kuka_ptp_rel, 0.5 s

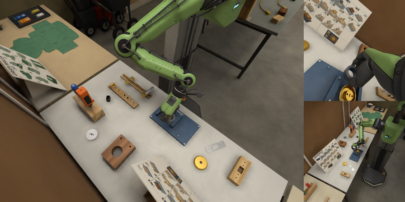R joints -46 49 131 -94 120, 188 -405 113, 0 0 -100, 6 -100 0, 38, tips 16 15 125, 24 70 126, 7 67 125, -10 43 56. Torso joints 884. Base. Camera 390 -708 806, -40 37 -84, 67 75 1

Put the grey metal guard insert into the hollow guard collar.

PTP_REL {A1 0.35, A2 -0.28, A3 -0.02, A4 -0.27, A5 -0.42}
GRIP(22.8)
SET_thumb({thumb_x -1.0, thumb_y 0.0, thumb_z -0.7})
SET_middle({middle_x -0.8, middle_y -0.4, middle_z -1.2})
SET_base({forward -114.1, left -10.9, turn_left 11.08})
